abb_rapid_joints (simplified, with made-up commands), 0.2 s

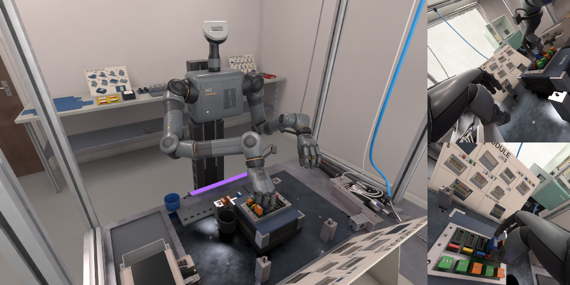R joints 45 27 -45 92 19 -86 63, 657 -75 138, -1 0 -100, 99 -17 -1, 16, tips 15 24 123, 25 67 125, 6 45 64, -14 43 56. L joints -4 13 -2 130 29 -60 -11, 550 205 163, 42 -20 -88, -81 35 -47, 55, tips 17 -11 124, 27 -82 125, 6 -83 125, -16 -84 121. Torso joints 673. Base. Camera 1126 -445 692, -82 33 -47, 38 92 -3
T_ROB_R: MoveAbsJ [45.0,26.9,-45.2,92.4,18.6,-85.7,63.0], v10, fine, tool0;
T_ROB_R: g_MoveTo 16.0;
T_ROB_R: Set_thumb [15.1,23.7,122.8];
T_ROB_R: Set_index [25.4,67.5,124.7];
T_ROB_R: Set_middle [5.6,45.0,63.5];
T_ROB_R: Set_ring [-13.6,42.9,56.3];
T_ROB_L: MoveAbsJ [-4.4,13.3,-2.5,130.1,29.4,-60.4,-11.1], v10, fine, tool0;
T_ROB_L: g_MoveTo 55.1;
T_ROB_L: Set_thumb [16.9,-11.1,123.9];
T_ROB_L: Set_index [26.8,-82.4,124.8];
T_ROB_L: Set_middle [5.6,-83.0,124.6];
T_ROB_L: Set_ring [-15.9,-83.5,121.1];
Set_torso [672.7];
Set_base [0.0,0.0,0.0];

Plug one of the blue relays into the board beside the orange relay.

T_ROB_R: MoveAbsJ [45.1,28.2,-44.2,95.7,19.6,-88.2,62.8], v100, fine, tool0;
T_ROB_R: g_MoveTo 18.5;
T_ROB_R: Set_thumb [15.2,21.2,122.8];
T_ROB_R: Set_index [25.3,68.5,124.6];
T_ROB_R: Set_middle [5.6,45.1,63.5];
T_ROB_R: Set_ring [-13.5,43.0,56.3];
T_ROB_L: MoveAbsJ [-4.4,13.4,-2.5,130.3,29.3,-60.6,-11.0], v10, fine, tool0;
T_ROB_L: g_MoveTo 55.2;
T_ROB_L: Set_thumb [17.0,-10.9,123.9];
T_ROB_L: Set_index [26.6,-83.3,124.8];
T_ROB_L: Set_middle [5.6,-82.7,124.7];
T_ROB_L: Set_ring [-16.3,-83.9,121.1];
Set_torso [671.7];
